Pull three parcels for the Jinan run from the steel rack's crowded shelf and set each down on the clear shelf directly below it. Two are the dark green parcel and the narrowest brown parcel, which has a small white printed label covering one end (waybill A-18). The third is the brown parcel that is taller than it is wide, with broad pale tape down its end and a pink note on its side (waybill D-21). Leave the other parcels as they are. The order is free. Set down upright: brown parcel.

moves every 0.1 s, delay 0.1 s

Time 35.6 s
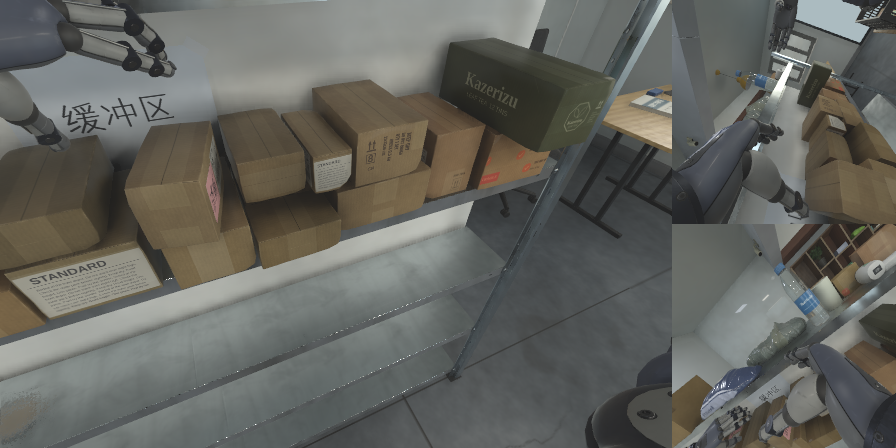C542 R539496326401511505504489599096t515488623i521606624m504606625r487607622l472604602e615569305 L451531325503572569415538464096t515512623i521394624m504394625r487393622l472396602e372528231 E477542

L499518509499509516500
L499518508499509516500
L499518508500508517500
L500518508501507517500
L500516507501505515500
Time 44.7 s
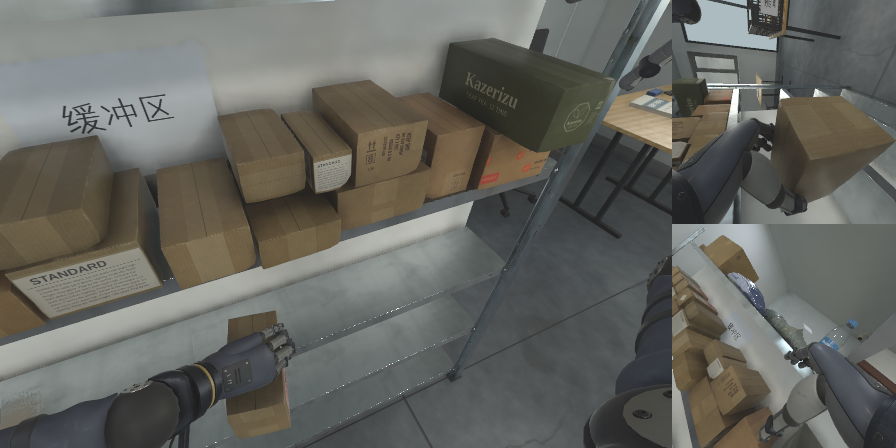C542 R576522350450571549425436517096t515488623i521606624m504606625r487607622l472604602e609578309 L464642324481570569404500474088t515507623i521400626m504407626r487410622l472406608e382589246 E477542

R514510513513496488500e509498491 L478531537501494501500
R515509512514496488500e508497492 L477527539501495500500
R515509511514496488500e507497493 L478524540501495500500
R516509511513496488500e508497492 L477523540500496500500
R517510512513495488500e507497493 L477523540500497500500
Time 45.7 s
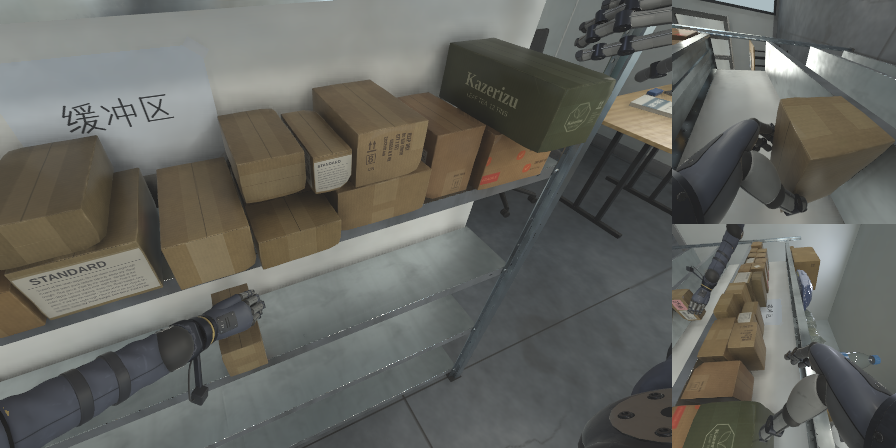C542 R594533364466558574406473478096t515488623i521606624m504606625r487607622l472604602e616576301 L442671361472570566408500461088t515507623i521400626m504407626r487410622l472406608e399596262 E477542

R520511511514494490500e506497493 L493511513
R521511511515494490500e505497494 L497505506
R522511510514494491500e505497493
R519510508512495492500e506496493
R514508507509497494500e504498495 Li501517503r501501501
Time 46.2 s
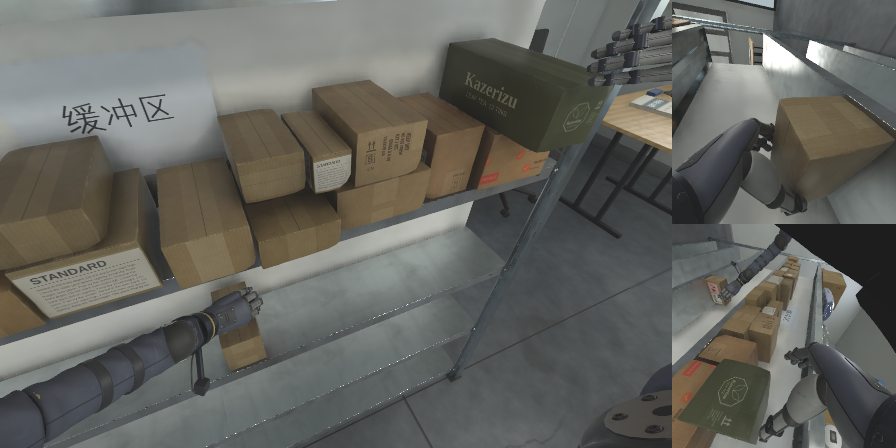C542 R605538370465543583407496463096t515488623i521606624m504606625r487607622l472604602e619574298 L440674365472570566408500460088t515507623i520400626m504407626r487410622l472406608e403596265 E477542

R507504504
R502501501501500499500 Lt498469501r501504501
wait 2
L500501500t499484502i500508502m500512500r500502500
L500500500t500499500i500500501m500501500r500499500
Lt500501500i500499500m500499500r500498500l500499499
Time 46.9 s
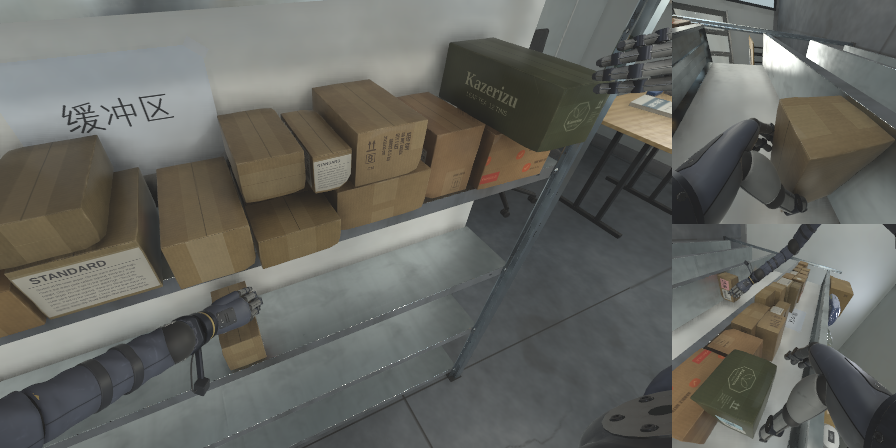C542 R607539371466541585407500462096t515488623i521606624m504606625r487607622l472604602e619573298 L440674365472570566408500460091t515507623i520397625m505405626r487409622l472406608e403596265 E477542

L501499498500500500500t500503500i500499500m500498500r500497500l500497499
L503494493t499503500i501500500m500497500r500496500l500496498
L506489487t500506499i500497498m500490500r500487500l500493497
L510486478t500513494i501487491m500482495r501482496l500487493
L512484471t500510494i500483490m499484494r501485495l499483489
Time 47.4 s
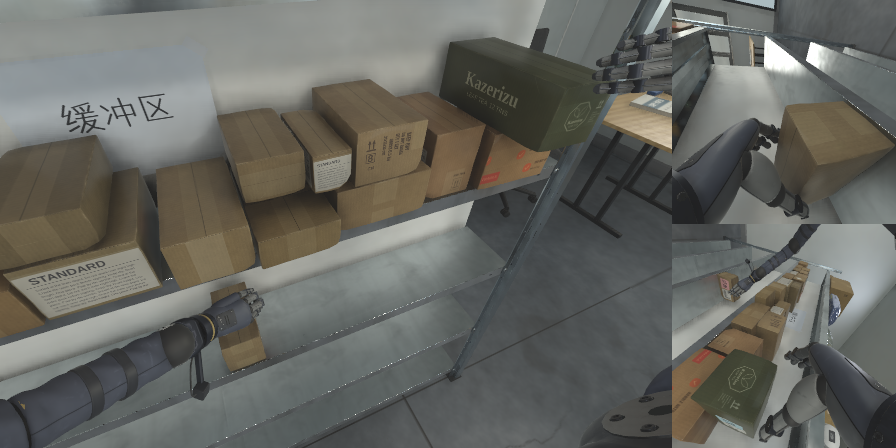C542 R607539371466541585407500462096t515488623i521606624m504606625r487607622l472604602e619573297 L443670360472570566408500460096t515517621i521391623m505394625r487396622l473400605e398597260 E477542

L515483465t500505496i500491494r500489495
L516485462t502500499i500501500r500494497
L515489466t501499500
L511493473t499499501i500503502
L506496485t499500500
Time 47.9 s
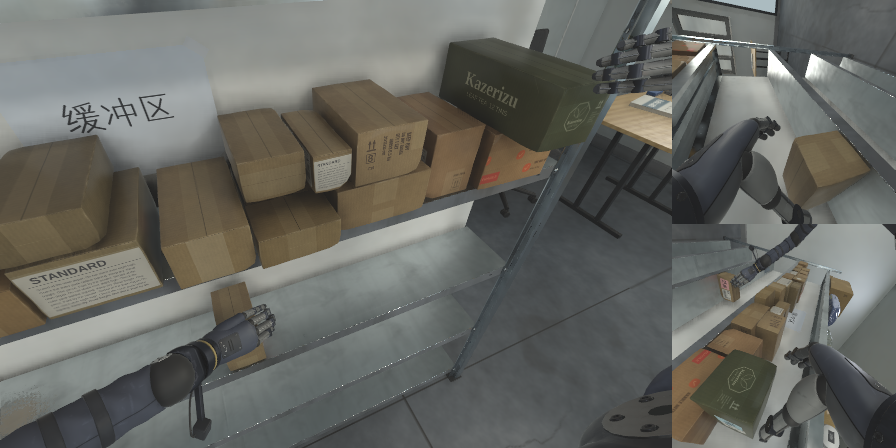C542 R607539371465541585407500462096t515488623i521606624m504606625r487607622l472604602e619573298 L450663342472570566408500460096t516521618i521385618m504384620r488385617l472390598e391601247 E477542

hold
hold
L500501501
hold
hold
Rt500499500i500502500
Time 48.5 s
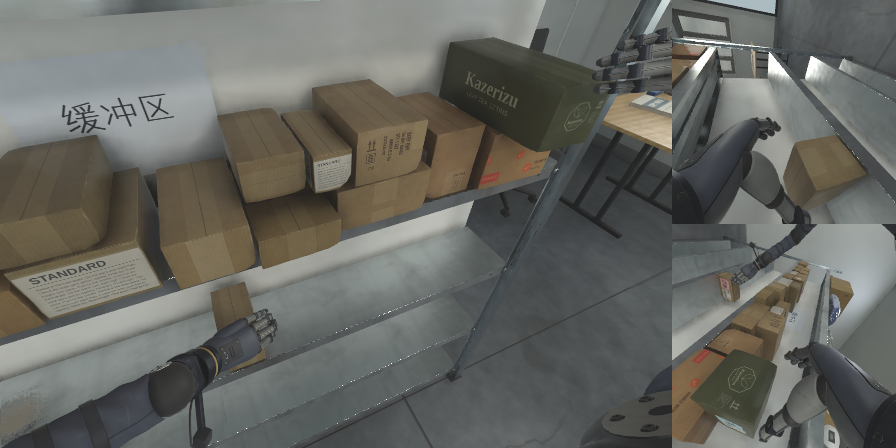C542 R607539371466541585407500462096t515488623i521606624m504606625r487607622l472604602e619573298 L451663341472570566408500460096t515521618i521385619m504384620r488384617l472390598e390601246 E477542

Rt500493497i500508496m500505498r500502499
Rt500485492i500512493m500513492r500509495l500505497
Rt501481488i500520487m500516489r500516490l499509494
Rt498483487i500519485m500515488r500518487l498516486
Rt499490491i500513489m500511491r500511491l498516485
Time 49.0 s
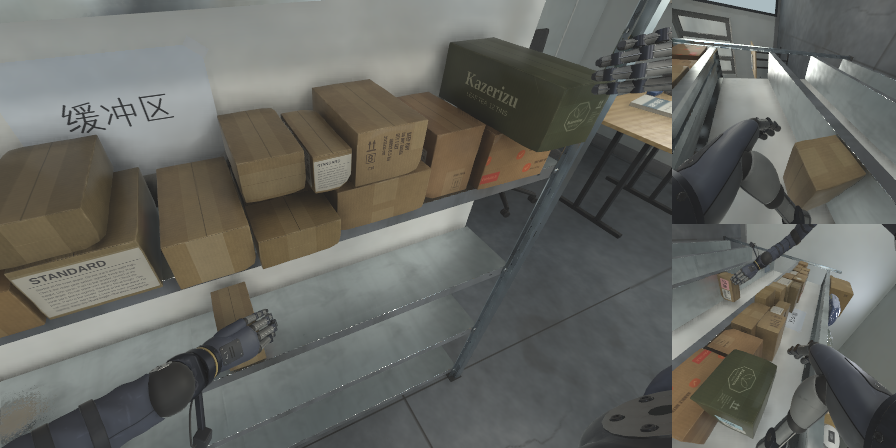C542 R607539371466541585407500462096t515468612i521624614m504622615r487622612l471613596e619573297 L451663341472570566408500460096t515521618i521385619m504384620r488384617l472390598e390601246 E477542

Rt500495495i500506494m500508494r500508493
Rt501498498r500505496l499506493
Ri500501499r500504497l499503496
R498503503t500502501i500496502m500499500r500498502l501499502
R496510507t500510506i500492505m500496502
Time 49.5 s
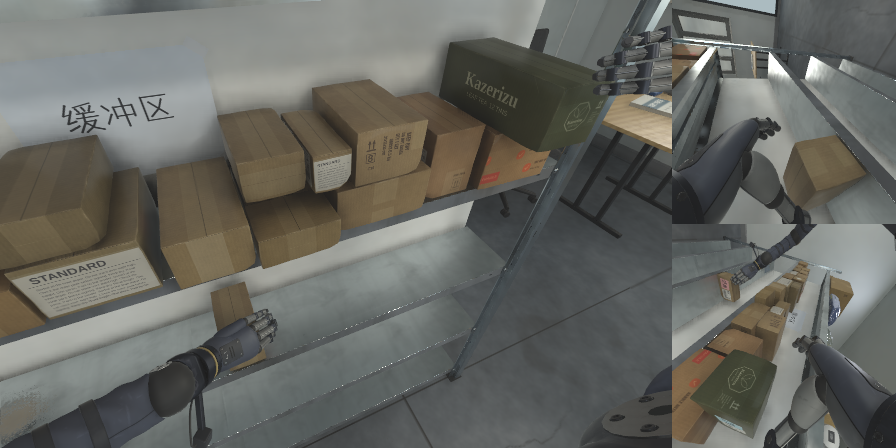C542 R606539372466541585407500462096t515464607i521629608m504630609r487630605l470624585e619574298 L451663341472570566408500460096t515521618i521385619m504384620r488384617l472390598e390601246 E477542

R493516512t500503502i500497502m500499501
R491519517t500510507i500494504m500497502
R491520520t500498500i500502500m500499502
R491518521t500503502i500497501m500498501
R492514519t500496498i500499501m500498502r500497503l500499502
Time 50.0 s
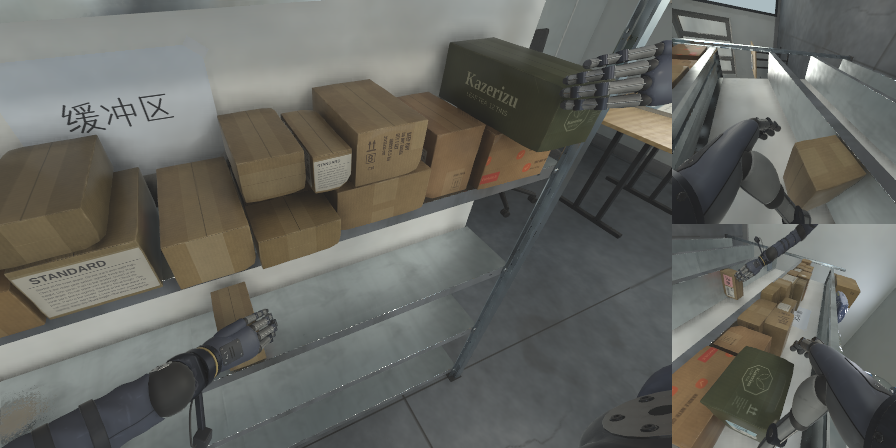C542 R602549381466541584407500462096t515471612i521624612m504626611r487627608l470622587e617578299 L451663341472570566408500460096t515521618i521385619m504384620r488384617l472390598e390601246 E477542

R493509515t500502502i500496504m500496504r500495504l501497503
R495505509i500499503m500496504r500495504l501496504
Ri500496504m500495504r500494504l501495505
R499501501t500498499i500492505m500495504r500495504l500494505
R499500501500499500500t500497498i500491505m500495504r500495504l500495504
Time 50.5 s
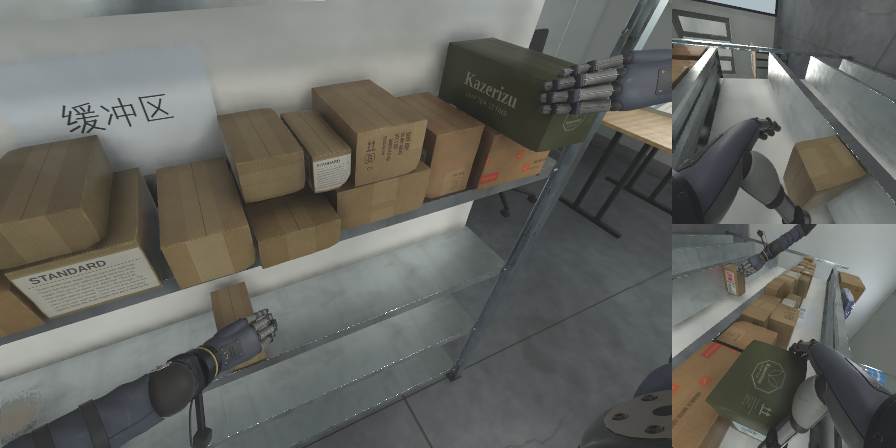C542 R600552385466541585407500462096t515471613i521618617m504620617r487619614l472614595e616578301 L451663341472570566408500460096t515521618i521385619m504384620r488384617l472389598e390601246 E477542

Ri500496502m500495504r500495503l500495504
Rm500494503r500494504l500495504 L500500500
Ri500499500m500494503r500494503l500495504
Rm500494503r500495503l500495504
Rr500499500l500494504
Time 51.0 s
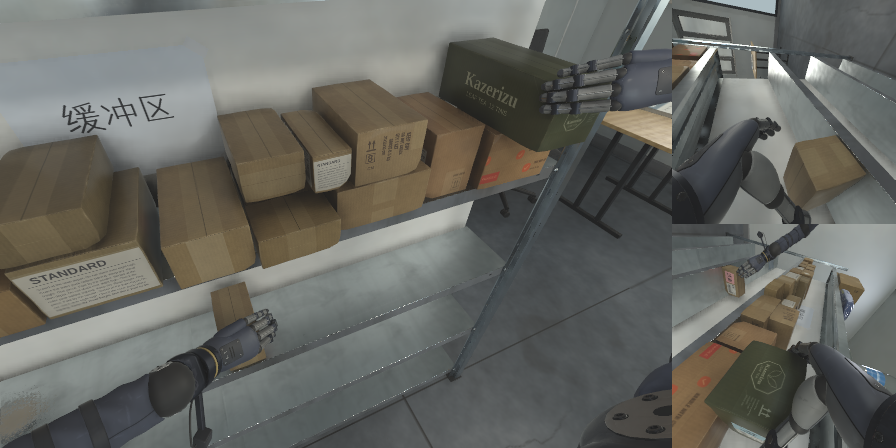C542 R600552385465541584408500462096t516468611i521616618m504612622r488612619l472606601e616577301 L451663341472570566408500460096t515521618i521385619m504384620r488384617l472389598e390601246 E477542

R500500502t499507504i500495502m500499500r500499500l500500499
R500500502t500520510i499488504m500495500r500497501l500502499
Rt500533513i499480506m500490501r500495502
R499499500500501500500t500530511i499481505m500489501r500494502
R498499499t500528508i499480506m500486503r500493502l500498501
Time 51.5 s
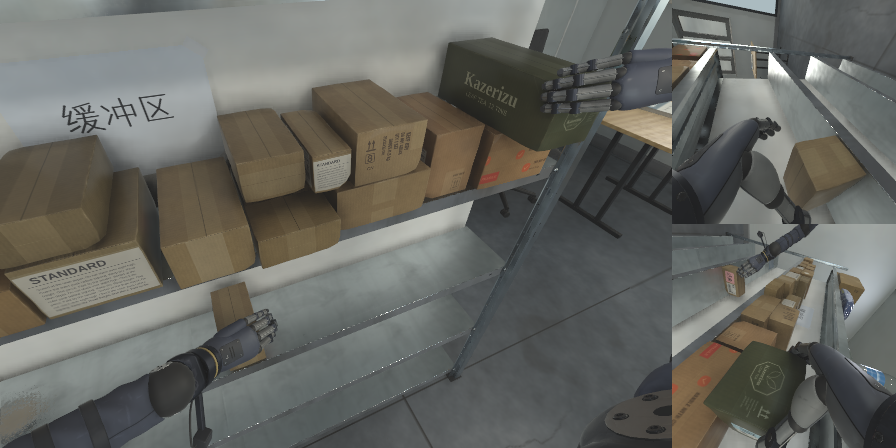C542 R600551385465541585407500462096t516479618i521611620m504610622r488610619l472606601e616577301 L451663341472570566408500460096t515521618i521385619m504384620r488384617l472389597e390601246 E477542

R496500498500502500500t500530507i499478506m500484503r500492502l500497502
R495500495500504500500t501530506i499477506m500484503
R494500493500506501500t500531506i499476506
R493500491500506501500
R492500490500506501500
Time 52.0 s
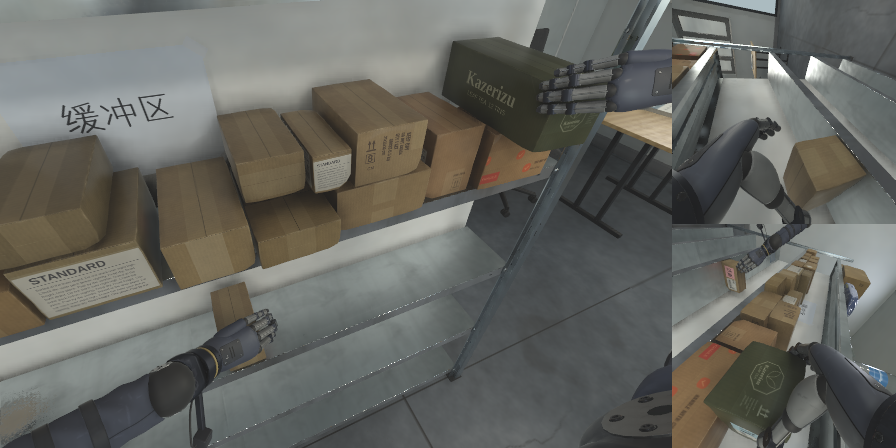C542 R598551383472541587405501469096t516481619i521611621m504610624r487610620l472603603e615582299 L451663341472570566408500460096t515521618i521385619m504384620r488384617l472389597e390601246 E477542

R491499489500507501500
R490499488500507501500t499529505i499475506m501482502r501492502
R489499486500507501500e497515491
R489499485500508501500
R489499484500509501500t498527505i498473506r501490503
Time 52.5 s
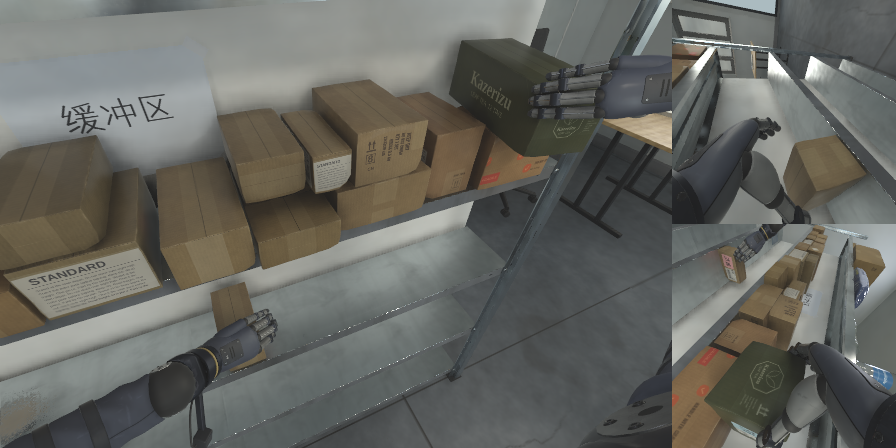C542 R594552377485541590401501483096t517482620i522612620m504611624r487611619l472603603e613590295 L451663341472570566408500460096t515521618i521385619m504384620r488384617l472388597e390601246 E477542

R489499485501509502500
R489499486501509501500t496526504
R491499488500507501500
R494498491500505501500t496525504r501488503
R497498494t499515504i499486504m501490501r501494502
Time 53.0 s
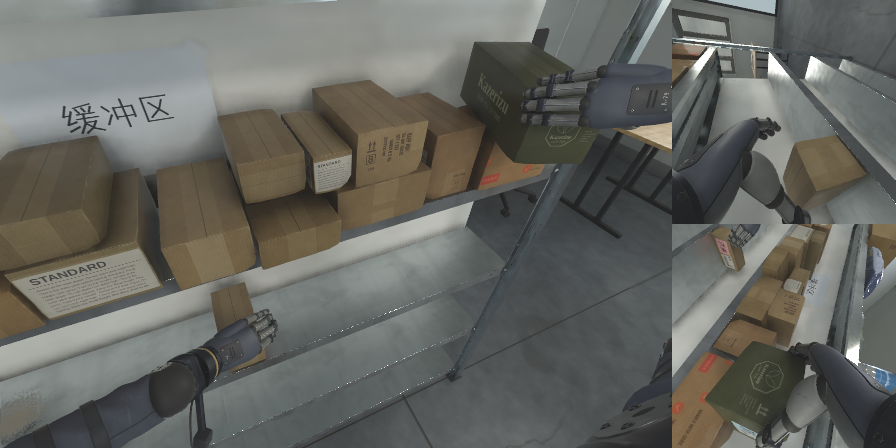C542 R589552372499541591400501498096t517482620i522612620m504611624r487611620l472603603e611596292 L451663341472570566408500460096t515521618i521385619m504384620r488384617l472388597e391601246 E477542

R499499496500501501500t500499500i500500501m500499500r500499500
R500499498t500498499i500501499m500501499r500501499l500501499
Rt500498498i499501499m500502499r500502498l500503498
Rt500498498i499501498m500503498r500503498l500503498
Rt499495497i500507495m500508494r500505496l500512492
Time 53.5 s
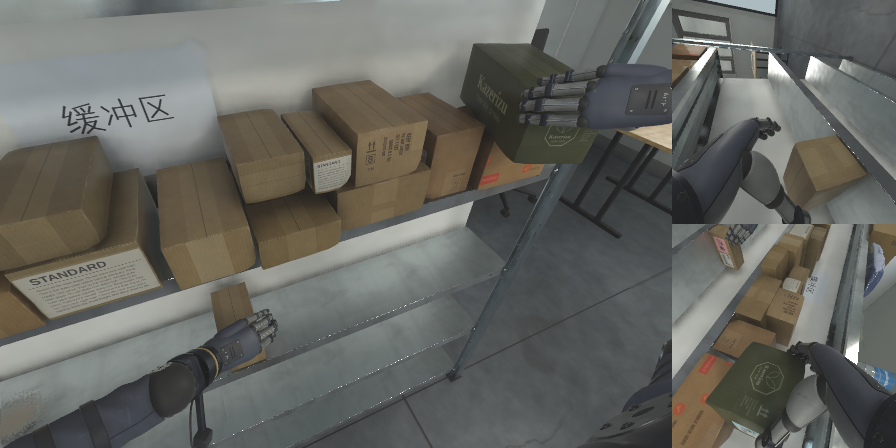C542 R589552371499541591400500499096t517478618i521615619m504614622r487614618l472603603e611597292 L451663341472570566408500460096t515521618i521385619m504384620r488384617l472388597e391601246 E477542

Rt502489493i500511492m500513490r500512492l499516487
Rt500491494i500508495m500510492r500511492
Rt498495495i499504497
hold
Rt498501500l499504496
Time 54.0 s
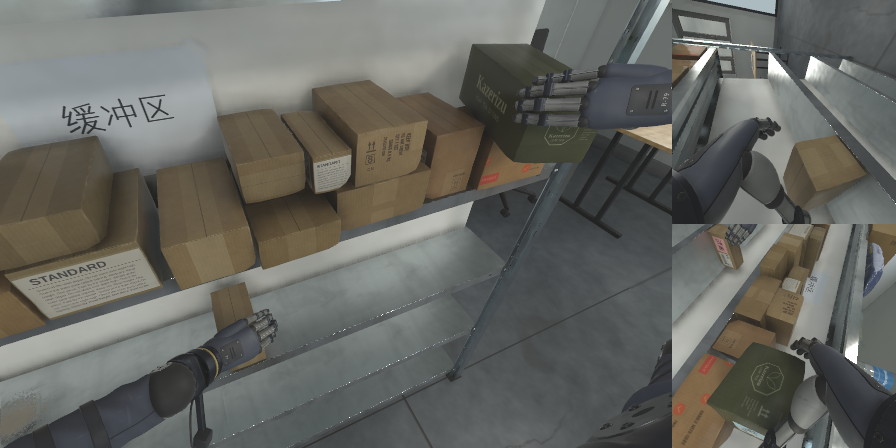C542 R589552371499541591400500499096t516467611i521625612m504626613r487626609l472617592e611597292 L451663341472570566408500460096t515521618i521385619m504384620r488384617l472388597e391601246 E477542

hold
Rl499504496
R500499500
R500494500499500500500
R500487500495500500500
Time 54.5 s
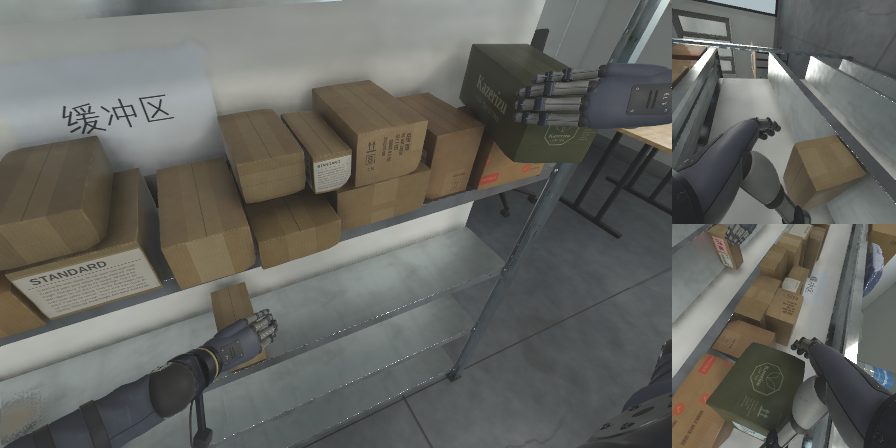C542 R589551371499541591400500499096t515469612i521625611m504626613r487626609l471621588e612596292 L451663341472570566408500460096t515521618i521385619m504384620r488384617l472388597e391601246 E477542

R499482504491500500500
R499480511488500500500
R499482519486500500500
R499486525485500500500
R500491527486500499500
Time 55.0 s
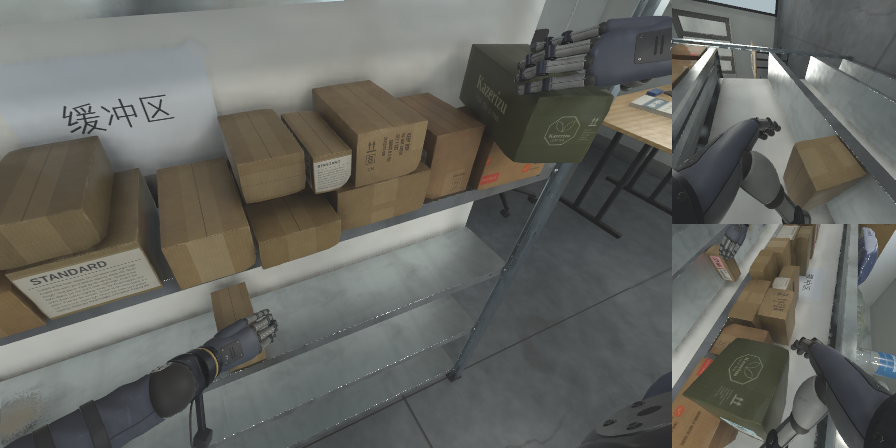C542 R589542380499564577400500499096t515469612i521625611m504626613r487626609l471621588e621571295 L451663341472570566408500460096t515521618i521385619m504384620r488384617l472388597e391601246 E477542

R502494527487500500500
R503496527487500500500e506407483
R503497529487501500500e487411499
R498498532488500500500e471431519
R497499531490499500500
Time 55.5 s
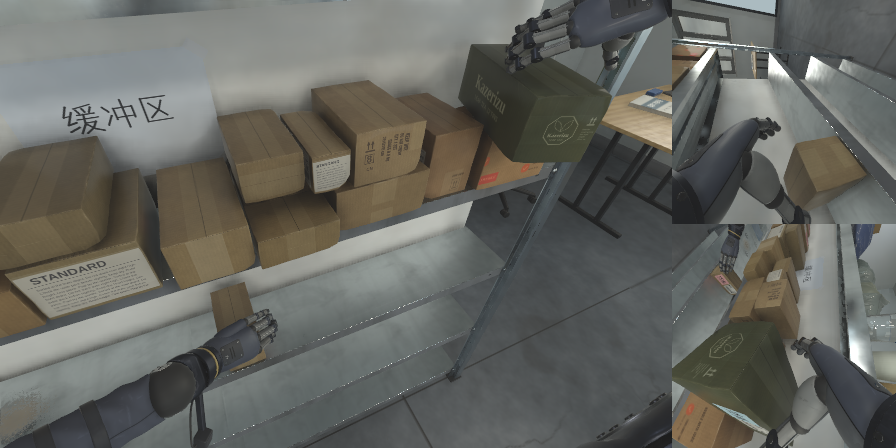C542 R590541393500579561400500499096t515469612i521625611m504626613r487626609l471621588e619527295 L451663341472569566408500460096t515521618i521385619m504384620r488384617l472388597e390601247 E477542

R498501527492499500500
R499502516495500500500
R500500505
hold
hold
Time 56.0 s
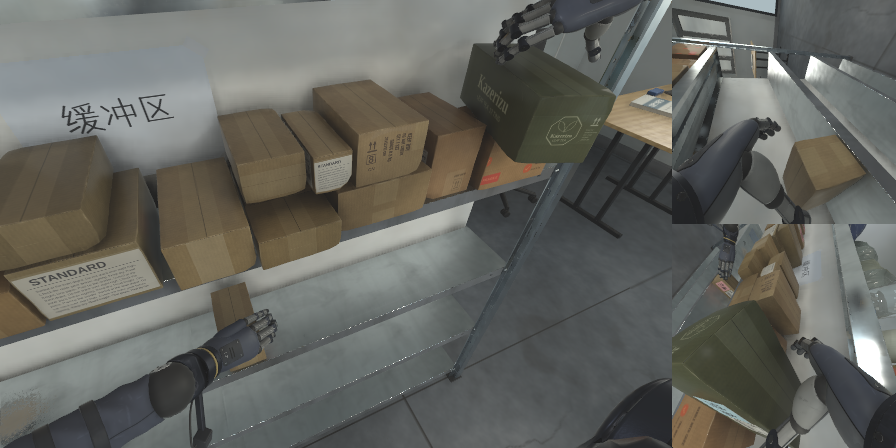C542 R590541400500584554400500499096t515469612i521625611m504626613r487626609l471621588e609520303 L451663341472570566408500460096t515521618i521385619m504384620r488384617l472388597e390601246 E477542

R500500499500500500500
R499501501
R498504503
R495509506499499500500e497507509
R494513509498498500500e493510514
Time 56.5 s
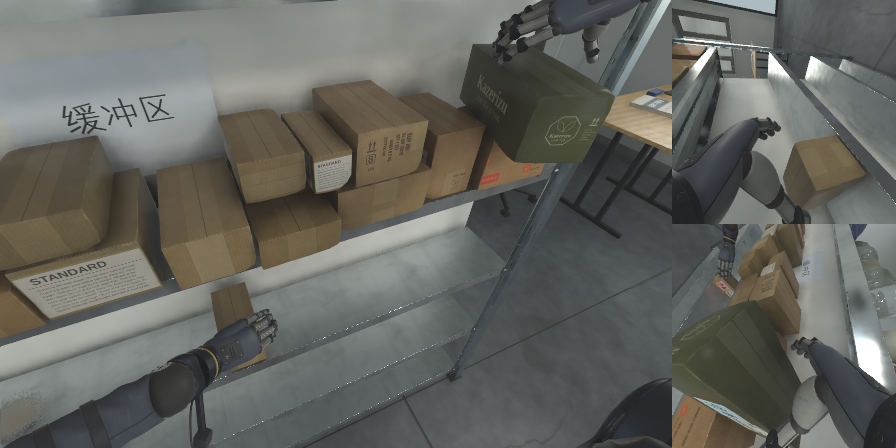C542 R588544401499585553400500498096t515469612i521625611m504626613r487626609l471621588e609521304 L451663341472570566408500460096t515521618i521385619m504384620r488384617l472388597e391601246 E477542

R496515510e494510513
R497512508500499500500e498509508
R499506504
hold
hold
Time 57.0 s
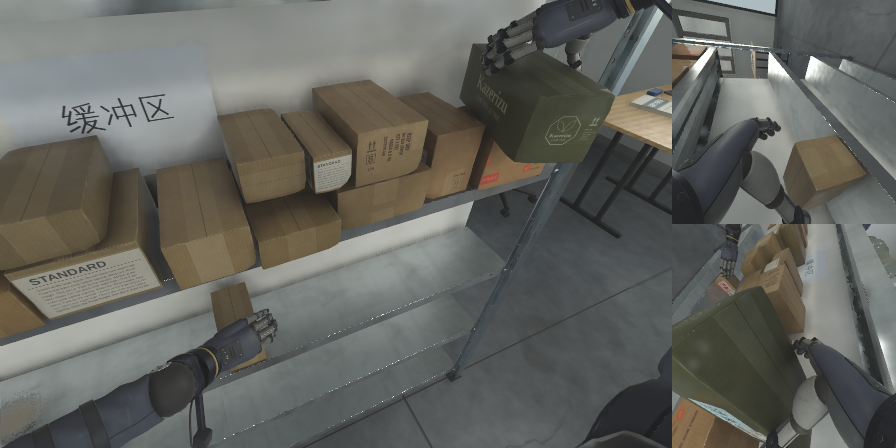C542 R587548404498585552400500497096t515468611i521625611m504626613r487626609l471621588e607525308 L451663341472570566408500460096t515521618i521385619m504384620r488384617l472388597e391601246 E477542

R500500500t500506503i500494504m500494504r500495504l501495505
hold
Ri500495504m500494504r500495504
Rt501503502i500496503m500495503r500495504l500496504
Ri500496503m500495503r500495503l500496504
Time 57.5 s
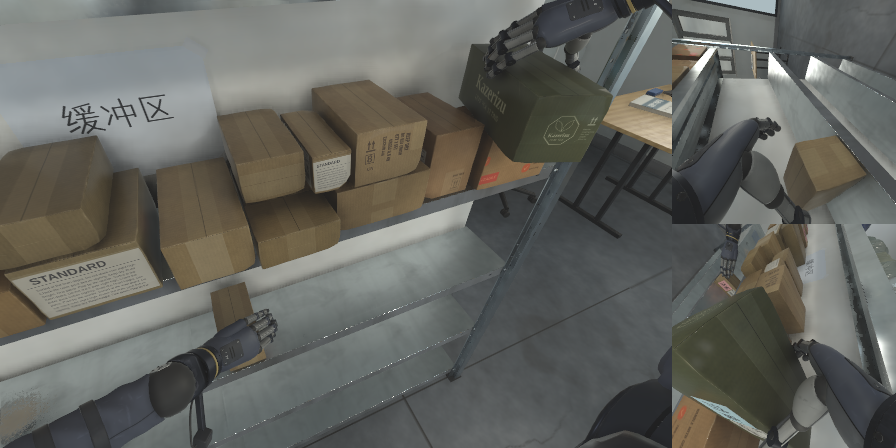C542 R588548404499585553400500497096t514472613i521619616m504619617r487620614l471616593e607525308 L451663341472570566408500460096t515521618i521385619m504384620r488384617l472388597e390601246 E477542

Ri500495503m500496503r500495503l500496504
Rt501497498i500501500m500496503r500495503l501495504
Rm500496503r500496503l500495503
Rm500495503r500496503l500496503
Rt501499500m500495503r500496503l500495503
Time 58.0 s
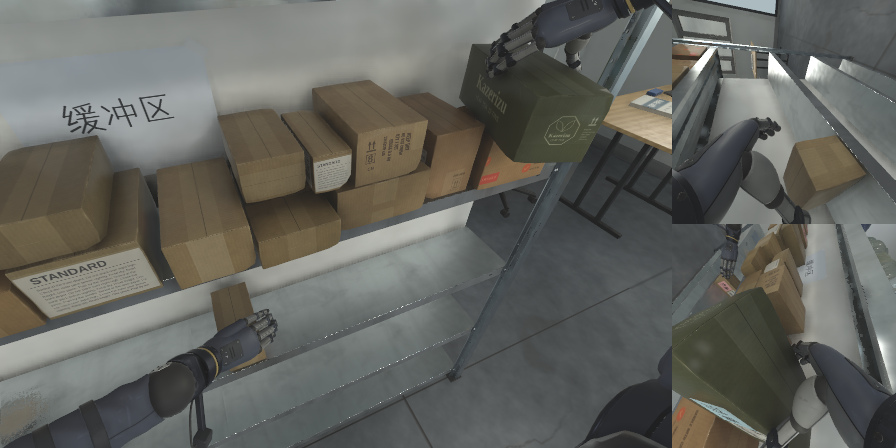C542 R587548404498585552400500496096t514468611i521619617m504612622r487613618l472608599e607525308 L451663341472570566408500460096t515521618i521385619m504384620r488384617l472388597e391601246 E477542

Rm500495503r500495503l500496503
R500500500m500495502r500494502l500495503
Rt500504502i500495502m500499500r500498501l500500501
R501500500t501517509i500487505m500495500r500497501
Rt501529513i500480507m500490501r500495501
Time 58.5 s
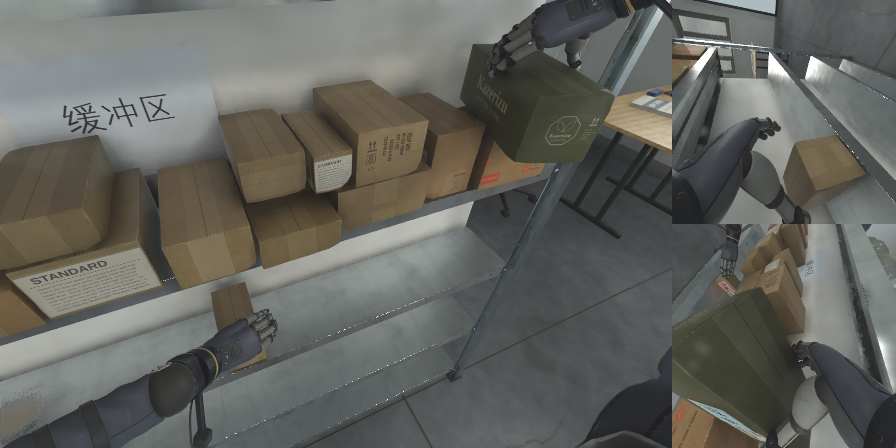C542 R587548404498585552400500496096t515472614i521614619m504608624r487608621l472604602e608525308 L451663341472570566408500460096t515521618i521385619m504384620r488384617l472388597e391601246 E477542

Rt502534512i500480506m500486501r500491502
R500499500i500482505m500485502r500491502
R500499500t502535508i500478506m500481502r500490502l500498501
R500498500r500489502
R500497499m500480502
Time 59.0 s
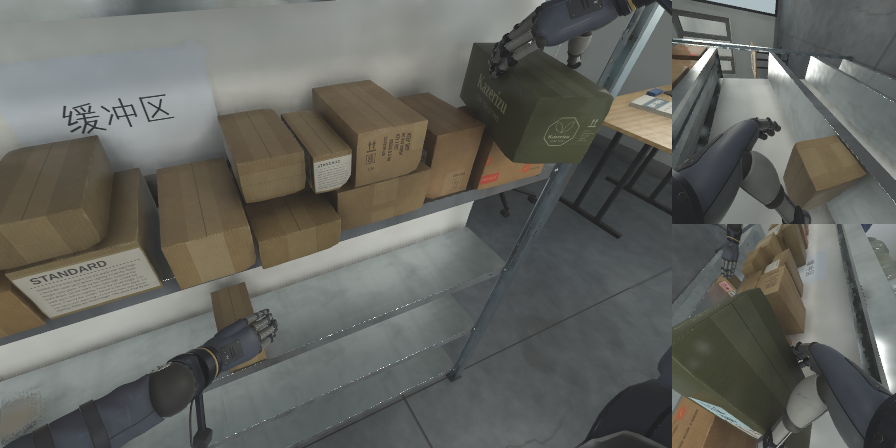C542 R587547404499585552400501496096t516478619i521611620m504608625r488607621l472600604e607524308 L451663341472570566408500460096t515521618i521385619m504384620r488384617l472388597e390601246 E477542

R500496498t499532506r500491502
R499496496
R499495495t495531506
R499493494
R499492494t494529505r501490503
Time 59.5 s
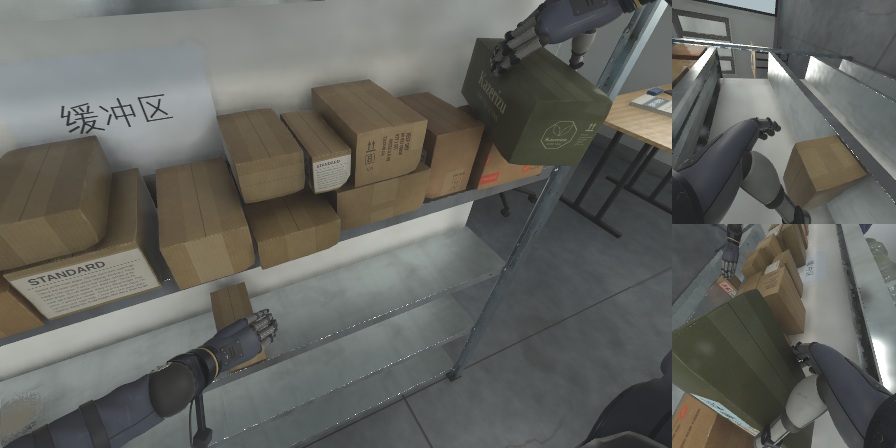C542 R588546402499585552400501496096t519479620i521612620m504609625r487608621l473599605e608524306 L451663341472570566408500460096t515521618i521385619m504384620r488384617l472388597e390601246 E477542

R498492492t492529505m501478501
R499492490t491528505i500475507r501489503
R500490488t490528505r501487503
R499490489t489527505
hold
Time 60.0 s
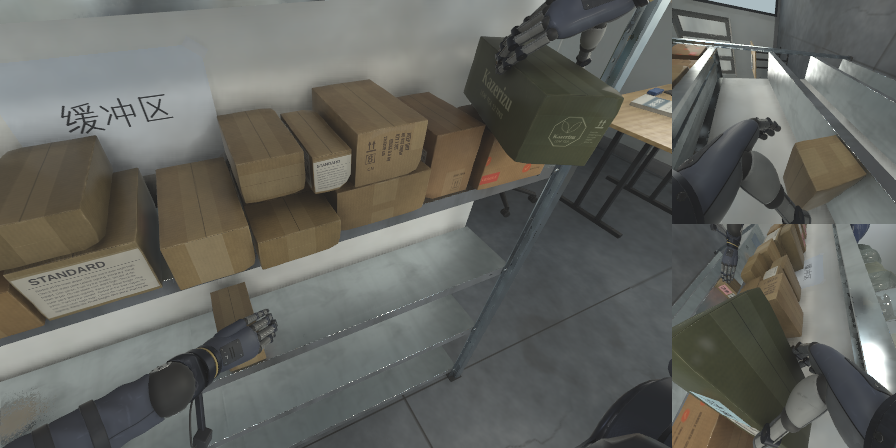C542 R588543398498585552400500497096t519479620i521613620m504609625r488608621l472600605e611524303 L451663341472570566408500460096t515521618i521385619m504384620r488384617l472388597e390601246 E477542

hold
hold
hold
hold
Rt490527505i500474507m501477502r501486503
R499495496
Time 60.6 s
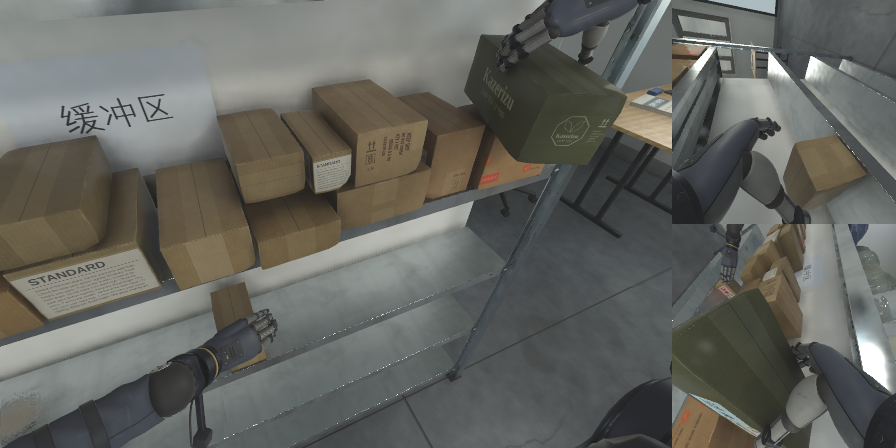C542 R587543398498585552400500497096t517478619i521612620m504608625r488607622l472600605e611524303 L451663341472570566408500460096t515521618i521385619m504384620r488384617l472388597e390601246 E477542

R499495495
hold
hold
hold
R500494487500504500500 L507494494503499498500t500499501i500501500m500501500r500502501l500501501
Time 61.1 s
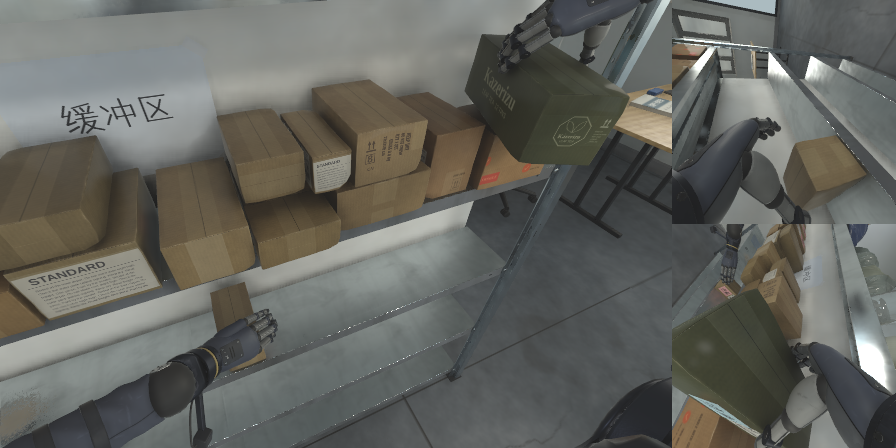C542 R588542397499585552400500497096t516478619i522610621m505607626r488606622l472600604e612524302 L451663340472569566408501460096t515521618i521385619m504384620r488385617l472388597e390601246 E477542

R501491475500508500500 L514486489506497495500t500491504i500505502m500504501r500504502l500503502e503514485
R504491461500511500500t505535504i499479504m499481498r499499500l499500500 L522478483508496492500t500496502i500501501m500501500e506521477
R509496454499513500500t508540500i499476498m499482496r499503499l500493503 L527472481510495491500t500489503i500505502m500504501r500504503l500503502e512527471
R512498454500514500500t507537496i499477496m499483496l500486505 L530470481511494490500t500501501i500500501m500502502r500502502e517531469
R508500472499509500500t504535487i500472492m500477496l500480503 L520480490508495493500t500501501i500503502m500503503e513520480
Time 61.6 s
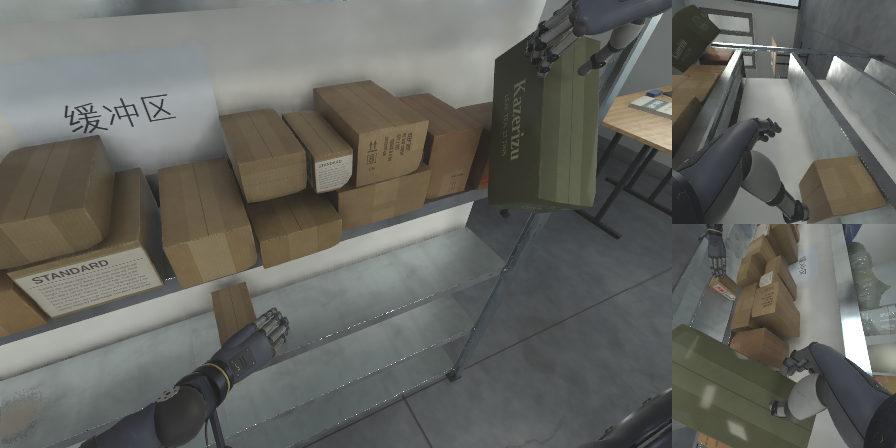C542 R591538378509585553401500517023t516534625i520570625m504574624r488598623l473591609e625542291 L463651334476563574413520455096t515512622i521390621m504389622r488389620l472392600e395613234 E477542

R502502492499503500500t503528484i500474492m500473496l500478501 L506494498t500502500i500499500m500499500r500501500e506508493
Rt498489504i501503503m500502503r500501498l500502499 L499500502i500502501m500502501e502501499
Rt498483508i500505504m500503504l500502499 Le500501500
Rt499485507i500502502m500501503r500499499l500500499 Lt500501500
Rt500497502i500496500m500496500r500496500l500499499
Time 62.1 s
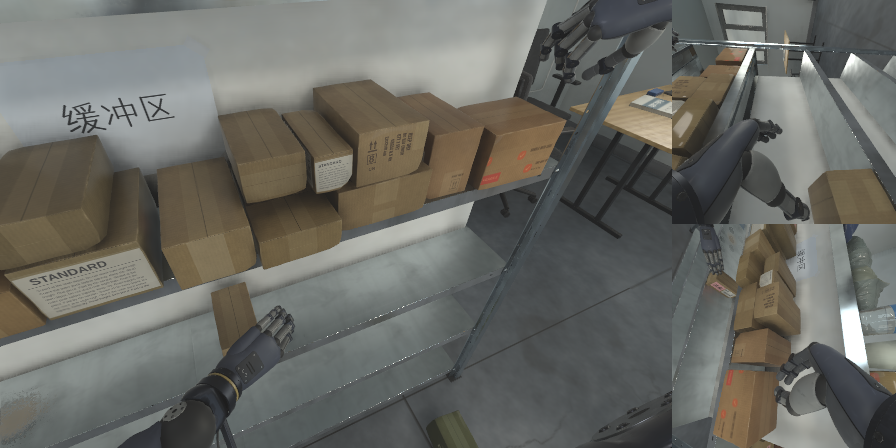C542 R591538376510585552402500520013t515534624i521562626m504562626r488598622l473578610e626545290 L465649332476562575415523453096t515515622i521391622m504391624r488390620l472393600e397615232 E477542

R502500499t500503500i500494500m500494500r500495500l500497500
Rt500504500i500495500m500495500r500496500l500496500 L500500500
Rt500504500i500495500m500495500r500496500l500496500
Rt500503500i500494500m500494500r500495500l500496500 L499500500
Rt500503500l500495500
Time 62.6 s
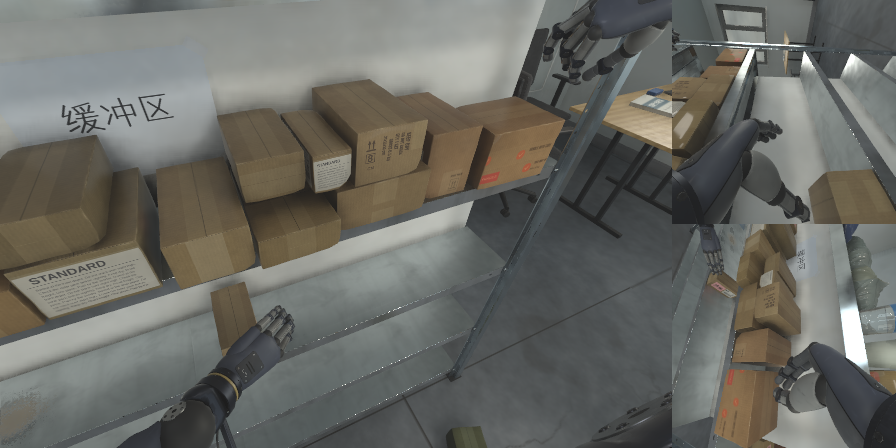C542 R591538376510585551402500520000t515539624i521554626m504553626r488591622l472573609e625545290 L465649332476561575414523454096t515516622i521391622m504391624r488390620l472393600e397615232 E477542

Rt500504500r499495500 E498512
Rt500504500r499495500l500495500 E493538
Rt501513495i499492497m500496498r500489500l500489500 E487568
Rt503526487i498484493m500492496r500483500l500484500 E484586
Rt505536478i497477489m501489494r500478500 E485582
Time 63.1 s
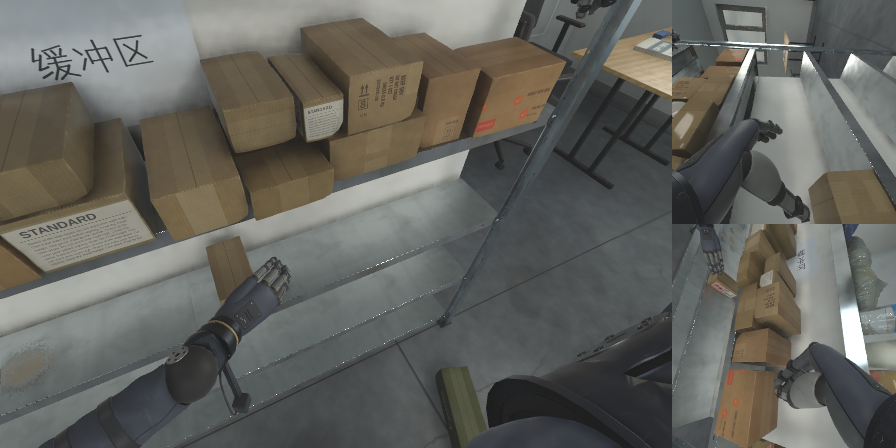C555 R585534383508585552401500515000t514544623i521552626m504549625r487578622l472559610e622540299 L460644334473561574417523450096t515516622i521391622m504391624r488390620l472393600e397610230 E474555

Rt506535478i498476488m501490494r500475500 E489556
Rr500481500
Rt506532480i497477488
Rt507530481
hold
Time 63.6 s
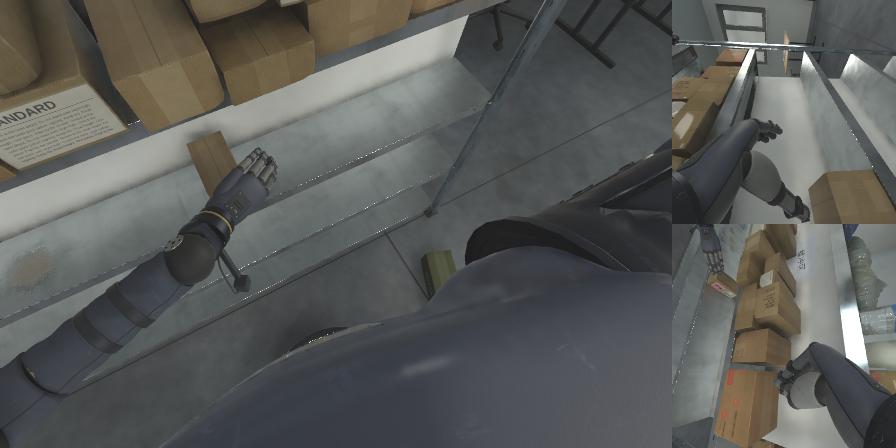C566 R579530389506585552401500512000t513549621i522550626m502547624r487552622l472552609e620537307 L457641336470561573418523447096t515516622i521391622m504391624r488390620l472393600e397607230 E472566

Rt507528483i497479489m503493496
Rt507529482
Rt507530481i497478488m502492495
R501501499t505529482l500501500 L500500499t500496502i500503502m500503502r500503502l500503502
R505507494t503511496i499496498m498505500r499516503l498510502 L501497492t500493502i500511503m500511501r500511502l500508505
R510516487499499500500t500464506i501529502m499536504r497549500l493542498 L502494484m500510501l500508505
